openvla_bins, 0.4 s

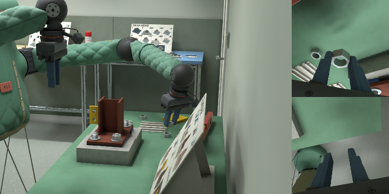R -267 -44 1249, -2 97 25, -15 24 -96, 28. L 95 98 1672, -19 86 47, -80 13 -58, 29. Camera 602, 2 -97 -24

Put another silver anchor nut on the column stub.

128 128 128 128 128 128 65 97 113 94 128 128 128 0
